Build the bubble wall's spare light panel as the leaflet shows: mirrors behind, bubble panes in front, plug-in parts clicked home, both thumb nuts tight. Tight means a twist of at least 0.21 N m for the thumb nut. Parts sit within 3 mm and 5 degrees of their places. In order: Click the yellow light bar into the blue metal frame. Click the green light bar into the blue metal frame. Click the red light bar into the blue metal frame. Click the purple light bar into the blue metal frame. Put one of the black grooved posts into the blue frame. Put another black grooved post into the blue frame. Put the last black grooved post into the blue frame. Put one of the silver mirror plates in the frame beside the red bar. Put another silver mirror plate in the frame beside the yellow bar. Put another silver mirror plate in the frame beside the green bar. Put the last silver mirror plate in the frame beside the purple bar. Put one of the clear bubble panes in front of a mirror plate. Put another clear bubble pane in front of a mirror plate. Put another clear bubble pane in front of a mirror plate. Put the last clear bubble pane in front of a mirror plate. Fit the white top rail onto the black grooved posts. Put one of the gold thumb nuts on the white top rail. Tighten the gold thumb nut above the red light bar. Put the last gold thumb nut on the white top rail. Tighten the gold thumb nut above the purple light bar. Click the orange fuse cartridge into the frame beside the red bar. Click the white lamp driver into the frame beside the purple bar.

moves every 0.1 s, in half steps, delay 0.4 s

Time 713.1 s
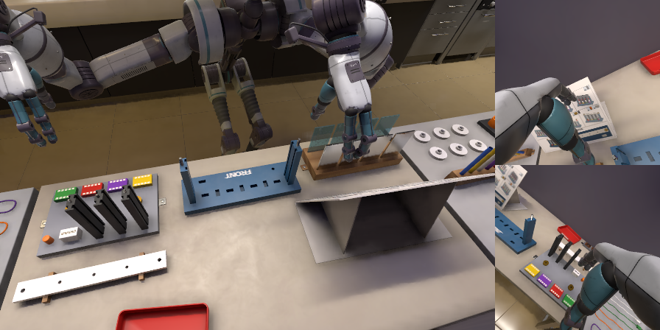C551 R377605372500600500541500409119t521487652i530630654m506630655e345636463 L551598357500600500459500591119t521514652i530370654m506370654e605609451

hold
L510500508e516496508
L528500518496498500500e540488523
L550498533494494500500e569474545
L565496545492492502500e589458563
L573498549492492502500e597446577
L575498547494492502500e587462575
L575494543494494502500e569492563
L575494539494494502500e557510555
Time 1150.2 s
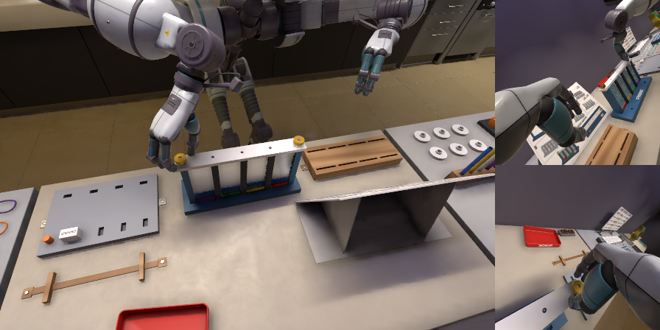C551 R461616353497600498449497414041t521527653i530589654m506589655e376554439 L587605414483589458533545583031t521468653i530417655m506416655e666592553

R498500502500420496500e456578515
R496500500502424496500e472560510
R496500500502424498500
R498500498500424498500
R498500498502424496500
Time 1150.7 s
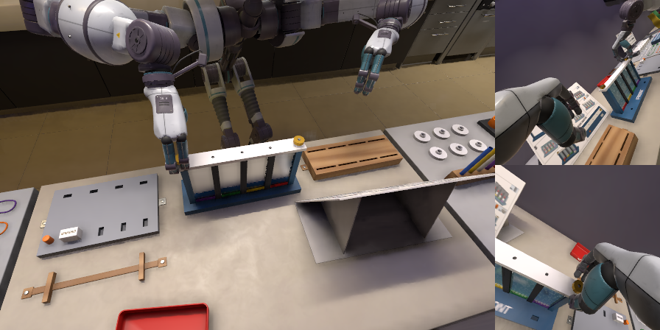C551 R461616353499600497524497403041t521527653i530589654m506589655e359573445 L587605414483589458533545583031t521468653i530417655m506416655e666592553

R496500498502424498500
R498500498502424498500
R500500498504422498500
R498500498504418500500
R500500498502412500500
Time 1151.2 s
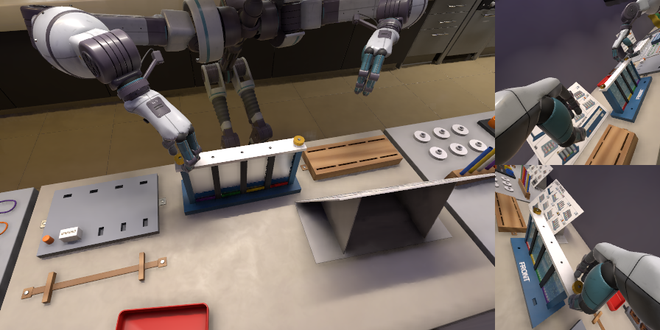C551 R461616354501600497582497443041t521527653i530589654m506589655e357582445 L587605414483589458533545583031t521468653i530417655m506416655e666592553

R500500496502406500500
R500500496504404500500
R502500496504406502500
R502500496502412502500
R502498496502424504500
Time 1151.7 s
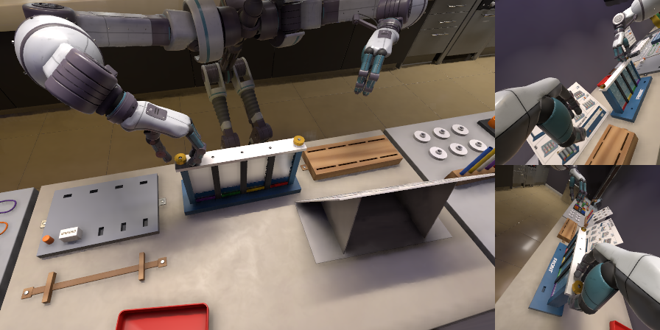C551 R460616354503600499599497516041t521527653i530589654m506589655e367577434 L587605414484589458534545583031t521468653i530417655m506416655e666592552

R502498498502442504500
R502500500502458504500i500501500m500499499
R500500500502474502500t500504500i500497500m500495499
R500500500502486502500t500505500i500496500m500495500
Rm500496500
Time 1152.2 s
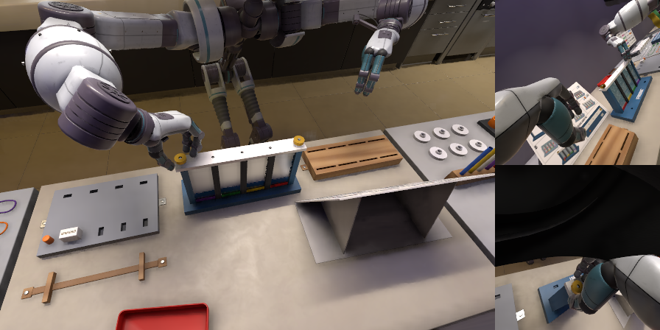C551 R460616353503600502550497586041t521527653i530589654m506589655e391571417 L587605414484589458533545583031t521468653i530417655m506416655e666592552

Rt500504500i500496500m500496500
Rt500504500i500496500m500495500
Rt500504500
Rt500499500i500496500m500495500
Rt500498500m500495500
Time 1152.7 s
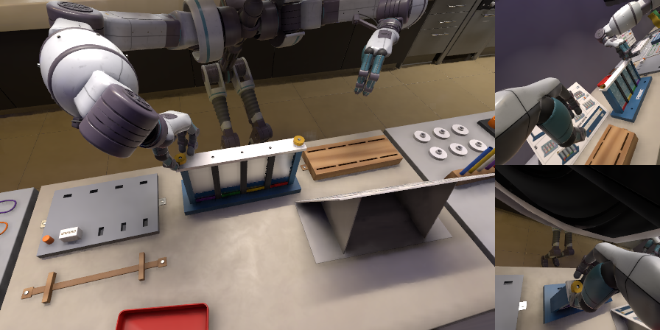C551 R460616353501600503534497594032t521532653i530585654m506584654e395570415 L587605414483589458534545583031t521468653i530417655m506416655e666592552

Ri500496500m500495500
R500500500500506500500i500496500m500501500
R500502500500518500500i500499500
R498502500500534500500t500506499i500499499m500498499
R498500502500548500500t501509498i500497499m500496499
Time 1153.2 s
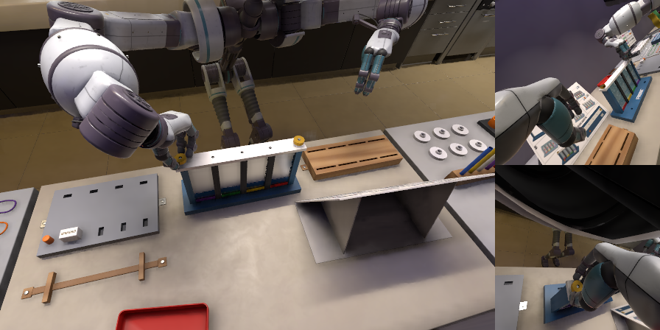C551 R460616353501600503535497594025t521532653i530580654m506577655e395570415 L587605414483589458533545583031t521468653i530417655m506416655e666592553

R498500502498560498500
R500500502498572498500t501508498i500496499m501496499e429520541
R500498504500578498500t501508499i500495499
R500498502500578498500t501510498
R500498502498578498500t502512497i499494498m500495498
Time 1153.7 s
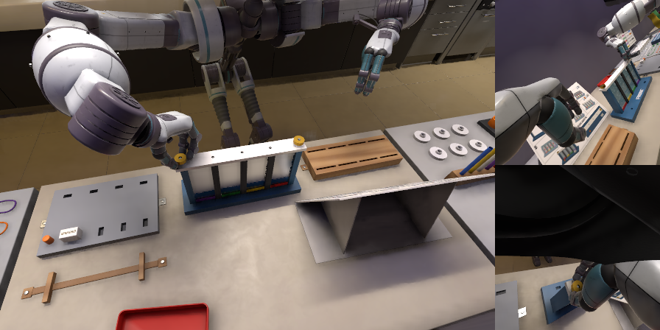C551 R460616353501600503556497583022t521534653i530578654m505576654e389571418 L587605414483589458533545583031t521468653i530417655m506416655e666592553

R500498504498578498500t503513497i499493498
R500500504498578496500
R502500504498578496500
R502500504498578498500
R502500502498578498500
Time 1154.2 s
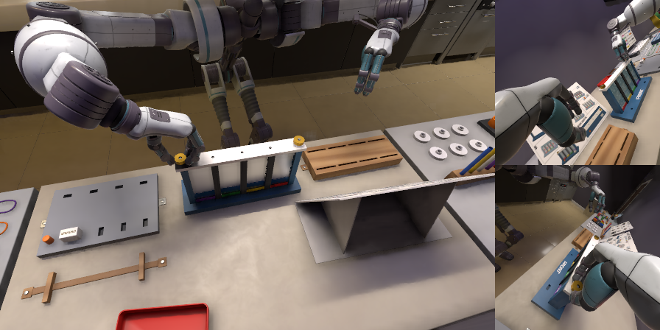C551 R460616353501600501598499520021t521536653i530577654m506576655e368576433 L587605414483589458533545583031t521468653i530417655m506416655e666592553

R504500502498578498500
R504500504498576500500e482506524
R504500504498574500500e492496514
R504500502498576500500e502478508
R504500502498578500500e516460498
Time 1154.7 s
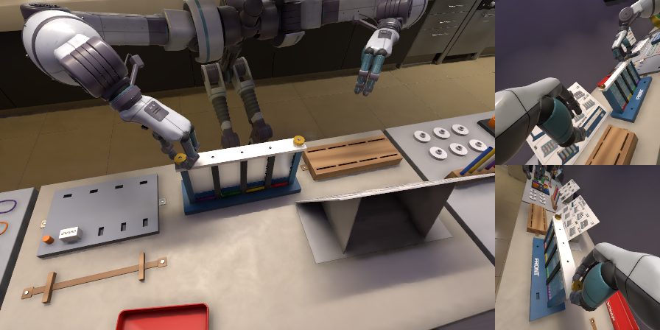C551 R461617353502600499586498449020t521536653i530577654m506576654e357580445 L587605414483589458533545583031t521468653i530417655m506416655e666592553

R504500500498578502500e528446490
R504500500500578502500
R504500500500578502500
R504498500500578502500
R504498498500578502500
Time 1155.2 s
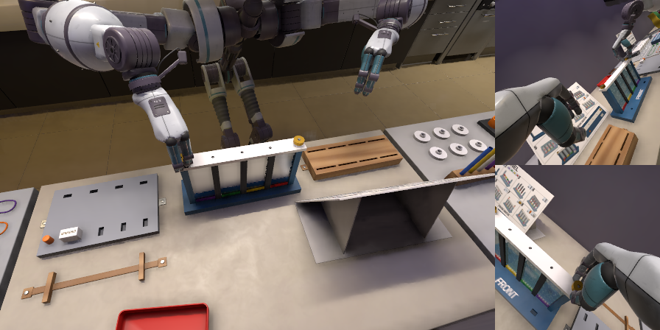C551 R461617353502600498531497405020t521536653i530577654m506576655e359573446 L587605414483589458534545583031t521468653i530417655m506416655e666592553

R502500498500578504500
R502500500500578504500
R502500500500580504500e591444463
R502498498500580502500
R502498498500578502500
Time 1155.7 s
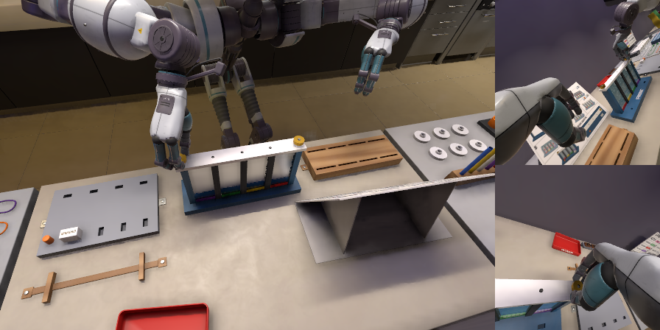C551 R461617352500600498460498408020t521536653i530577654m506576655e376552440 L587605414484589458534545583031t521468653i530417655m506416655e666592552

R502500498502578502500
R502500498502578502500
R500498498502578502500
R500498498502572502500
R500498498502564502500
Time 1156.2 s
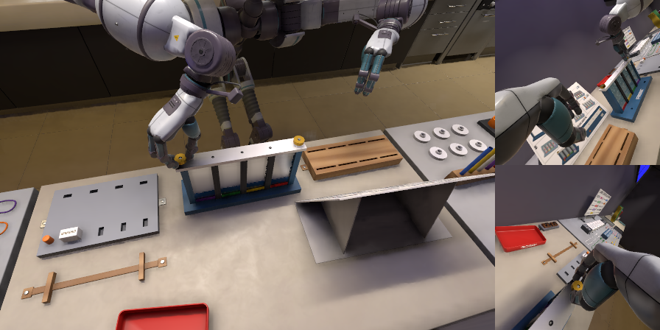C551 R461616352499600498409498459020t521536653i530578654m506576655e398541431 L587605414484589458534545583031t521468653i530417655m506416655e666592552

R500498498502550502500
R500498500502536502500
R502498500500522500500e512508488
R502498498500512500500
R500498498t502511497m501493497
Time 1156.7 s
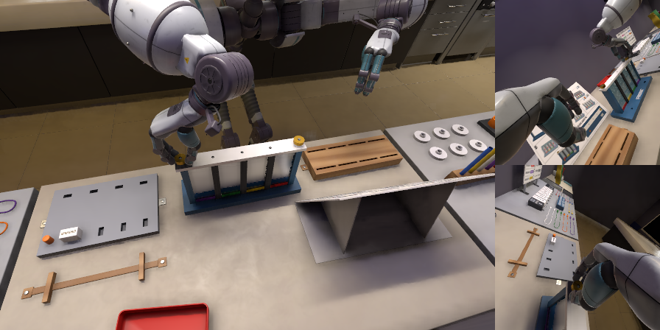C551 R460616352498600500402498519020t521536653i530578654m506576655e411540425 L587605414484589458533545583031t521468653i530417655m506416655e666592552

hold
hold
hold
Rt502508498i500494498m500495498
Rt501503499i500498499m500498499
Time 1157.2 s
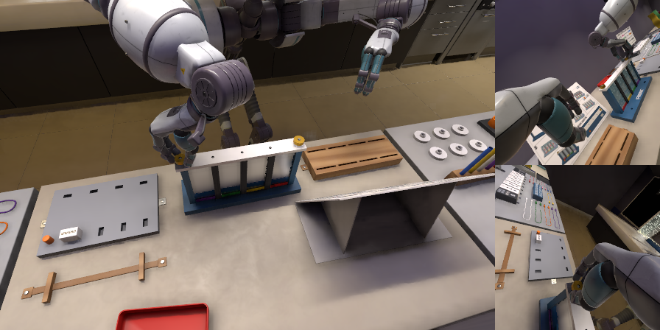C551 R460616352498600501407497538020t521536653i530578654m506576655e414541423 L587605414483589458534545583031t521468653i530417655m506416655e666592552

Rt500499500i500501500m500501500
hold
Ri500501500m500501500
Rt500499500i500501500
Rt500497500i500503500m500503500
Rt500493500i500507500m500509499
Rt500493500i500508500m501512499
Rm500507499
Rm500502500
hold
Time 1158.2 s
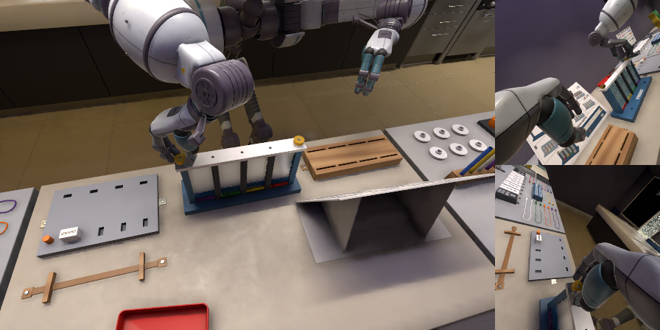C551 R460616352497600501407497538026t521534653i530581654m506580655e414541423 L587605414483589458533545583031t521468653i530417655m506416655e666592552

R500500500500498500500
R500500500500486500500
R502502500500470500500
R502500502500450500500
R502500502500432500500
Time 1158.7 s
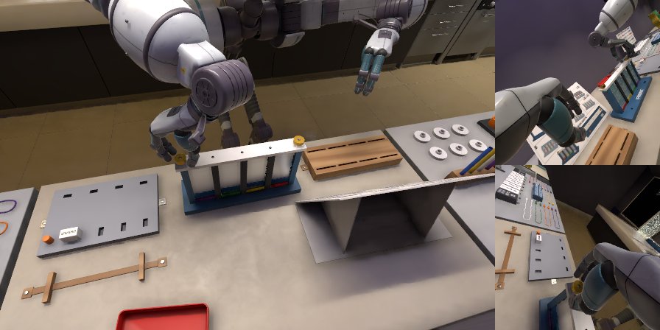C551 R460616352497600501407497537041t521527653i530589654m506589654e414541423 L587605414483589458533545583031t521468653i530417655m506416655e666592552

R502498502500418500500
R502500502500410500500
R500500504498406498500e403526539
R500500504498404498500e391542541
R500500504498404498500
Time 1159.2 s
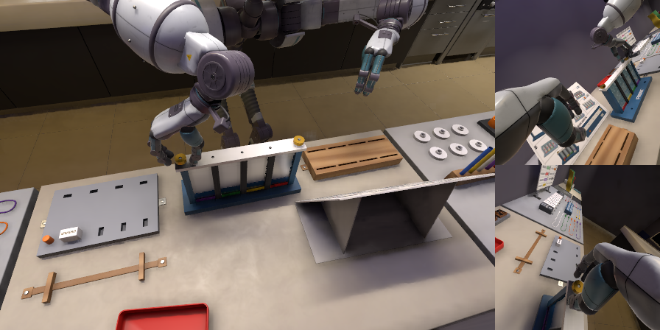C551 R461616352497600500401497486041t521527653i530589654m506589654e405540428 L587605414483589458533545583031t521468653i530417655m506416655e666592553

R500500504498406498500
R500500504500406496500
R498502504500406496500
R498502502500408496500
R498502502500412496500
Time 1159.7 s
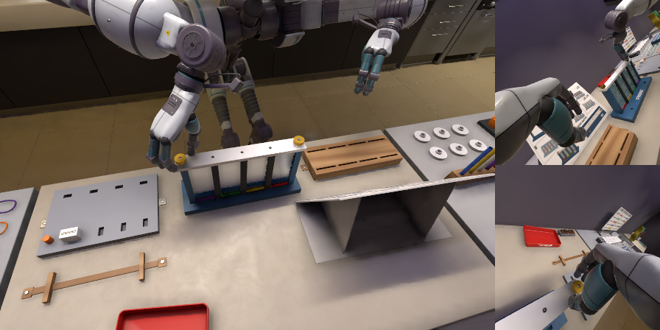C551 R461616352497600498442497419041t521527653i530589654m506589654e384547436 L587605414483589458534545583031t521468653i530417655m506416655e666592553

R498500502500416496500
R496500502500420496500
R496500500500424496500
R496502500500424496500
R498500498502424498500e500526488
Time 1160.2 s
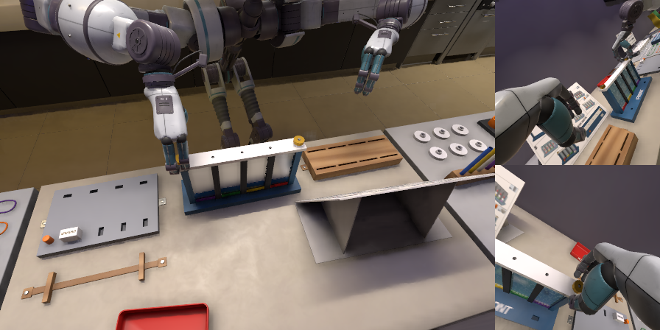C551 R461617353499600498523498403041t521527653i530589654m506589654e361569445 L587605414483589458534545583031t521468653i530417655m506416655e666592553

R498500498502424498500
R498500498502424498500
R498498498502424498500
R498498500502420498500
R498500498502414500500
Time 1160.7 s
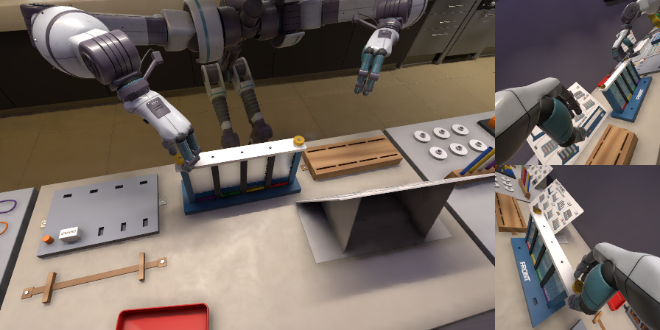C551 R461617354501600498586498449041t521527653i530589654m506589654e357581444 L587605414484589458533545583031t521468653i530417655m506416655e666593552

R498500496504410500500
R500500496504406500500
R500502498502404502500
R502502498502408502500
R502498498504418502500
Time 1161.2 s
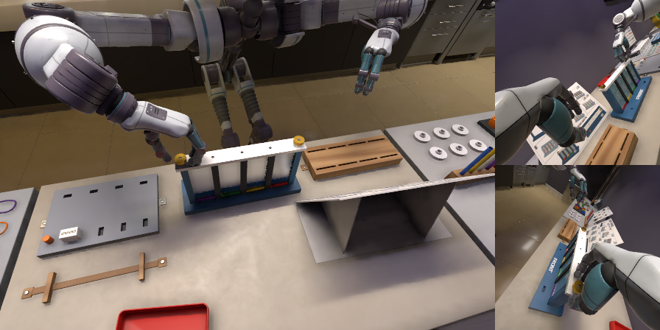C551 R460616354503600499597497524041t521527653i530589654m506589654e369576432 L587605414484589458534545583031t521468653i530417655m506416655e666592552

R502498498504432504500
R502500498502450504500
R502500498500466502500t500502500i500498500m500498500
R500500498500480502500t500505500i500496500m500495500
Ri500496500
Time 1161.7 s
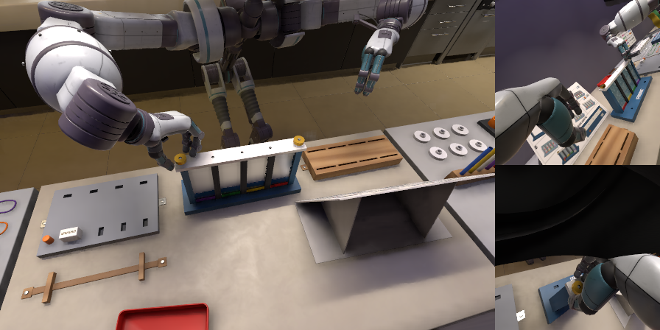C551 R460616353503600502555497583041t521527653i530589654m506589654e386572420 L587605414484589458533545583031t521468653i530417655m506416655e666592552

R500500500502498502500t500504500i500496500m500495500
Rt500503500i500496500m500495500
Rt500503500i500496500m500495500
Rt500503500i500495500m500495500
Rt500503500i500495500m500495500
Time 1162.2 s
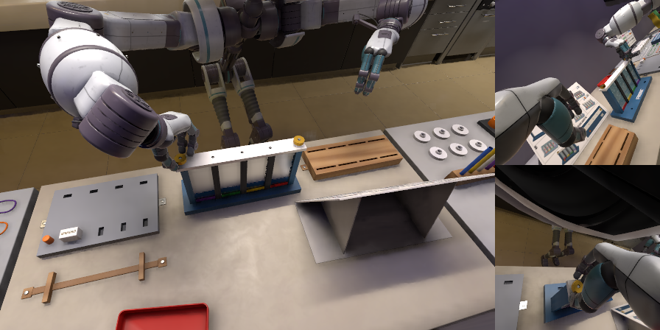C551 R460617353502600503535497594033t521531653i530585654m506584654e394570416 L587605414483589458534545583031t521468653i530417655m506416655e666592552

Rt500499500i500495500m500495500
R500500500500502500500t500501500i500499500m500500499
R500500500500512500500t501506499i500497499m500499499
R498500500500524500500t501512497i500494498m500498499
R498500500500540500500t501514496i499492497m500496499
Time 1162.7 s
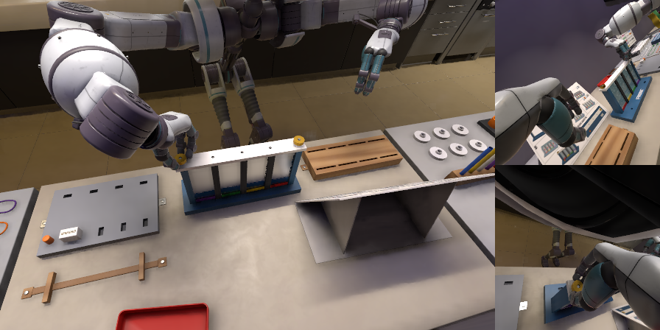C551 R460617353501600503535497594023t521534653i530579655m506577655e395570415 L587605414483589458533545583031t521468653i530417655m506416655e666593552

R500500502498554500500t501509498i499495498m500497499
R500498504498568500500t501509498i499494498
R500498504500576498500t502510498i500493498
R500498502500578496500t502512497i500492498m500496499
R500498502498578498500
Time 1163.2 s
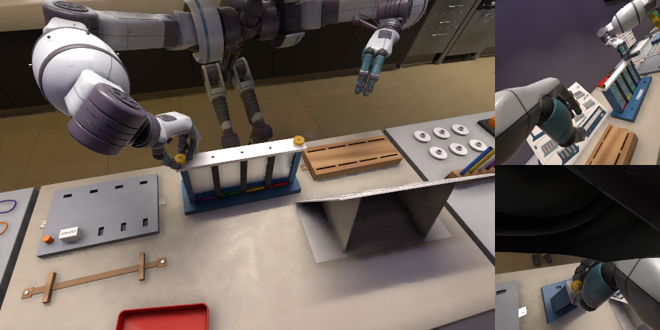C551 R460617353501600503556497583021t521536653i530578654m506577654e391571417 L587605414483589458533545583031t521468653i530417655m506416655e666593552

R502500504498578498500t502513497i499491498m501495499
R502500504498578496500t502513497
R502500502498578498500
R502500500498578498500
R502500502498578498500e455526541
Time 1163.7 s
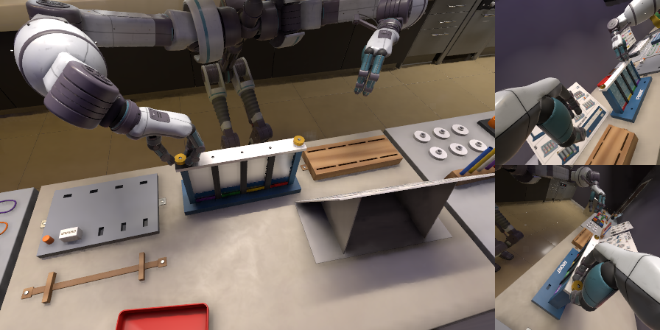C551 R460617353501600501598498520020t521536653i530577654m506576654e370575432 L587605414483589458533545583031t521468653i530417655m506416655e666593552

R500500502498576498500e464522536
R500500502498576498500e476510530
R502500502498576500500e486498522
R502500502498574500500
R504502502498574500500
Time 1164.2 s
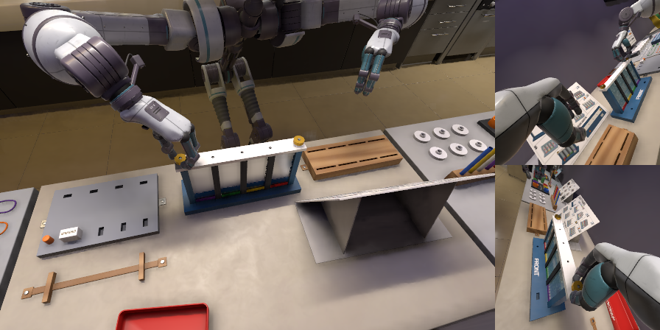C551 R461617353502600499586498449020t521536653i530577655m506576655e358580444 L587605414483589458534545583031t521468653i530417655m506416655e666592553

R502500500500576502500
R502500500500578502500
R504500500498578502500
R504498500498578502500
R502500498500578504500e572418473
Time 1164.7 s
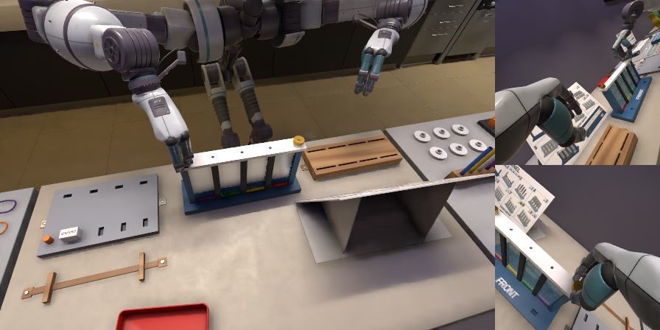C551 R461617353502600498539497408020t520536653i530577655m506577655e357577447 L587605414483589458534545583031t521468653i530417655m506416655e666592553

R502500498500578504500
R502500498500578504500
R502500500502578502500
R502502498502578502500
R502502498502580504500
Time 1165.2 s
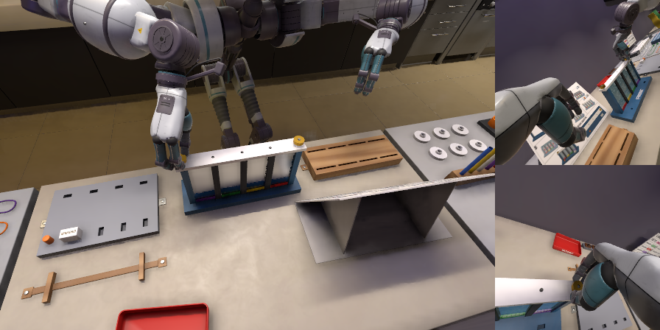C551 R461617352500600497461497408020t521536653i529577655m506577655e374553441 L587605414484589458533545583031t521468653i530417655m506416655e666592552

R502500498502580504500
R502500498502578502500
R500500500500578502500
R500500500502576502500t503512497i500491497m500494497e566498465
R500500500502568502500e554506467
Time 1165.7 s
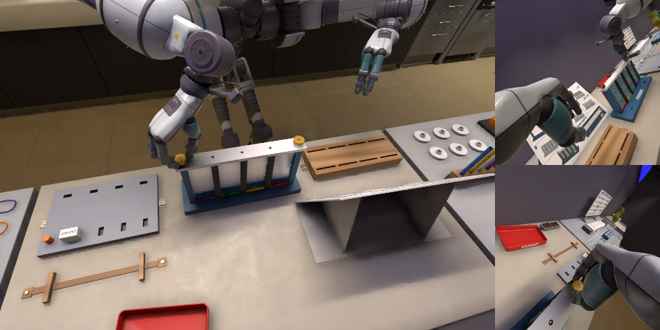C551 R461617352499600498412498452020t521536653i530577655m506577655e393541434 L587605414484589458534545583031t521468653i530417655m506416655e666592552

R500500500502558502500
R500500500502544502500
R500500500502530502500
R502500498502518500500
R502500498502508500500
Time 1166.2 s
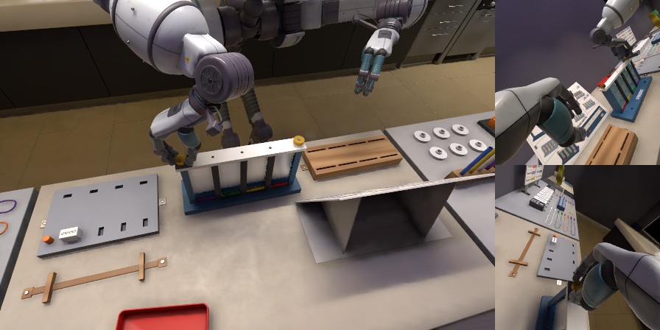C551 R460617352498600500402498518020t521536653i530577655m506577654e410539426 L587605414484589458533545583031t521468653i530417655m506416655e666592552

R502500500500504500500
R502500500
hold
hold
Rt501507499i500495499m500497499
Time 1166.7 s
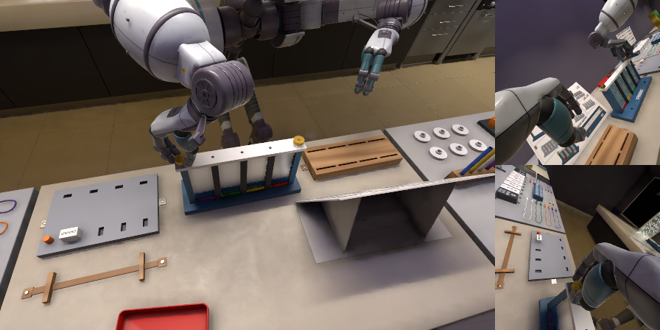C551 R460617352497600501407497538020t521537653i530577655m506577654e415539423 L587605414483589458534545583031t521468653i530417655m506416655e666592552

Rt500501500i500499500m500499500
Rt500499500i500501500m500501500
hold
Rt500499500i500500499m500501500
Rt500499500i500501500
Rt500495500i500504500m500504500
Rt500490500i499509500m500511499
Ri499509500
Rt500496500i500505500m500506500
Rt501500500m500501500
Rt500501500
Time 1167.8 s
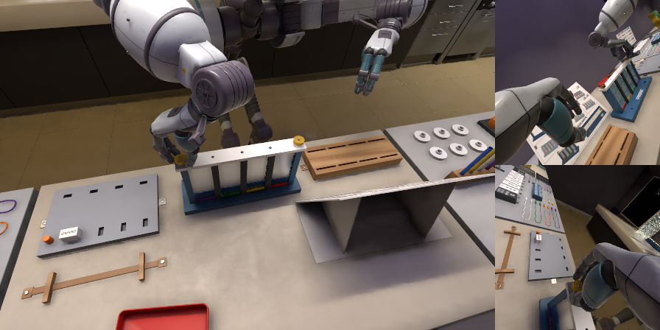C551 R460617352497600501408497538029t521532653i530582655m505582655e415539423 L587605414483589458533545583031t521468653i530417655m506416655e666592552

R500500500500494500500
R500500500500480500500
R500500500500462500500
R500500500500442500500
R500500502500426500500
R502500504500412500500e428506533
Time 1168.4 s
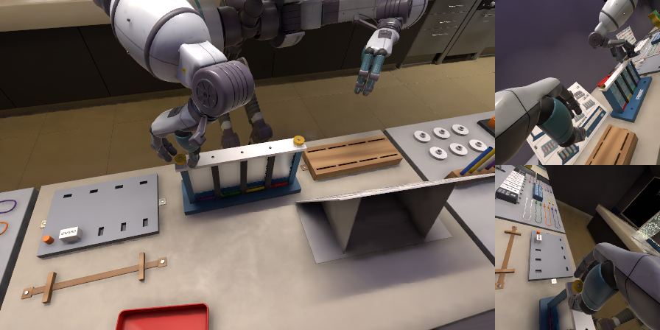C551 R460617352497600501407497537042t521527653i530589655m505589654e415539424 L587605414483589458533545583031t521468653i530417655m506416655e666592552

R502502504498406500500e411518537
R500502504498406498500e401528541
R500500504500404498500e393542543
R500500502498404498500e389558543
R500500502498404498500e389576541
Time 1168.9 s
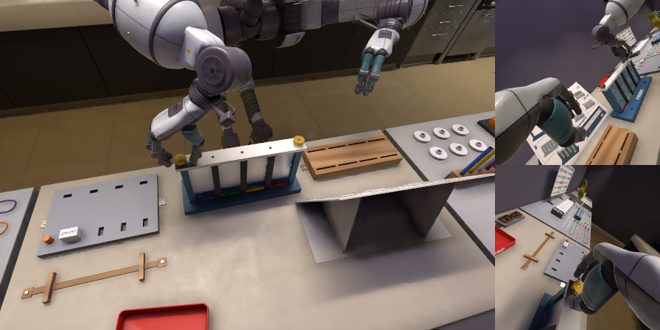C551 R461617352497600500402497479042t521527653i530589655m505589654e404539429 L587605414483589458533545583031t521468653i530417655m506416655e666592553

R500500502498404498500
R498500502498406498500
R498502504500410496500
R498502504500414496500
R498500502500418496500
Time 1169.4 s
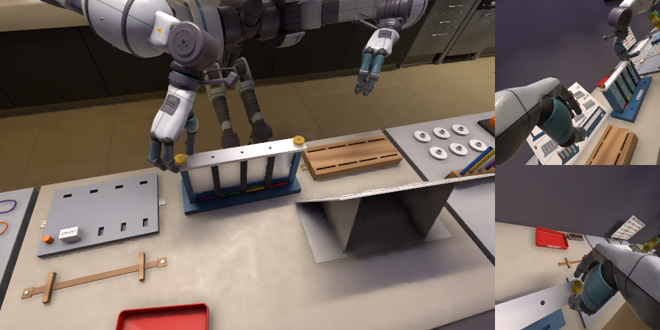C551 R461617353498600498455497411042t521527653i530589655m505589654e377551440 L587605414483589458533545583031t521468653i530417655m506416655e666592553

R498498500500422496500
R498500500500424498500
R496500500500424498500
R496500498502424498500
R498500498502424498500
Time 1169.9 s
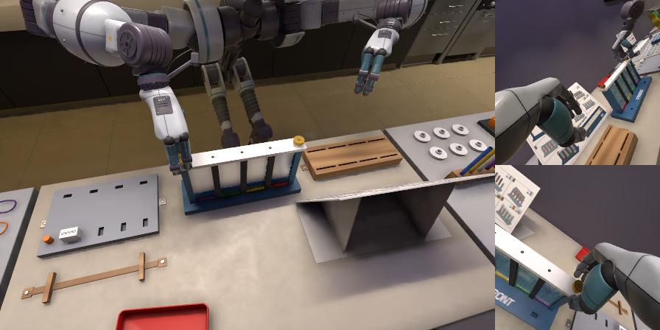C551 R461617353500600497536498407042t521527653i530589655m505589654e358573447 L587605414483589458533545583031t521468653i530417655m506416655e666592553

R500500498502424498500
R500500500502422498500
R498500500504416498500e547486449
R498500498504412500500e561482439
R498502496502408500500
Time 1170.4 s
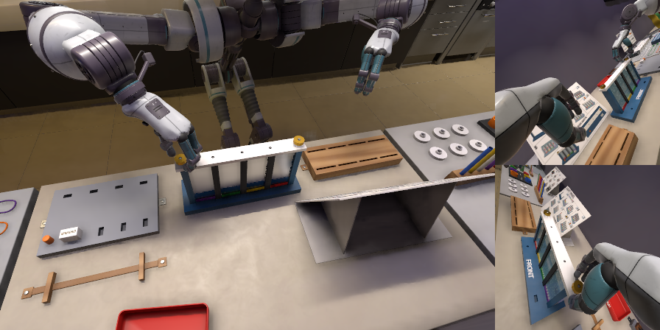C551 R460617354501600498589498454042t521527653i530589655m505589654e358579444 L587605414483589458533545583031t521468653i530417655m506416655e666592552

R500502496502406500500
R502498496502404502500
R502498496502410502500
R502500498502422504500
R502502498502440504500
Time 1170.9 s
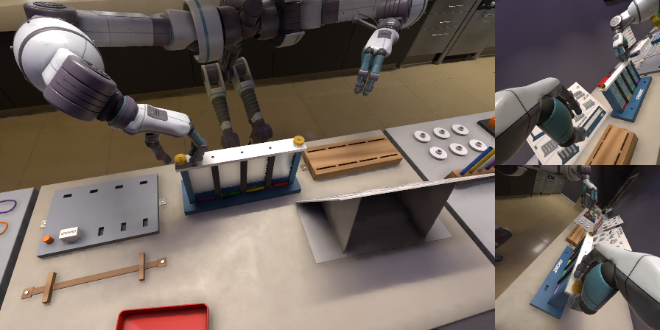C551 R459617354504600500592497540042t521527653i530589655m505589654e375574428 L587605414484589458534545583031t521468653i530417655m506416655e666592552

R500500498502458504500
R500500500502472502500t500503500i500496500m500497500
R500500500502484502500t500504500i500494500m500496500
R498500500500494502500t500504500i500494500m500496500
Rt500504500i500494500m500496500
